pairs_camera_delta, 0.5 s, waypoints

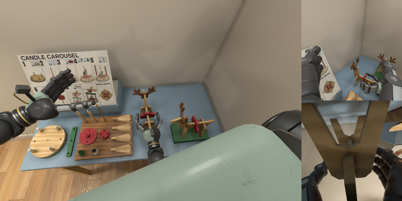R -17 90 758, -20 -81 55, -98 15 -13, 95, tips 0 -57 145, 23 56 146, 0 56 147, -23 55 147. L -246 -39 462, 73 -53 44, 68 64 -37, 126, tips 0 76 145, 23 -74 147, 0 -74 147, -23 -74 147. Base. Camera 778, 0 -55 -83

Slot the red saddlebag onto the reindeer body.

R: position x=-4 y=+16 z=-43 rotation rx=-2.3 ry=+0.4 rz=-2.9 grip=-1 thumb thumb_x=+0 thumb_y=+0 thumb_z=+0 index index_x=+0 index_y=-1 index_z=+0 middle middle_x=+0 middle_y=+0 middle_z=+0 ring ring_x=+0 ring_y=+0 ring_z=+0 | base forward=+0 left=+0 turn_left=+0.0
